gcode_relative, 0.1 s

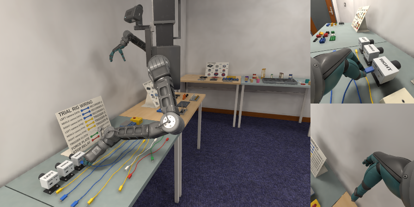R 398 -352 551, 0 0 -100, 100 0 0, 96, tips 15 -12 123, 21 106 124, 4 106 125, -13 107 122. L 458 406 55, 50 -25 -83, -42 -91 1, 0, tips 15 -40 125, 16 -56 127, 7 -44 64, -10 -41 57. Base. Camera 23 1303 681, 4 -95 -30, -100 -3 -4

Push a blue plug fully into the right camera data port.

T2 G91 G1 X-0.3 Y0.3 Z0.1
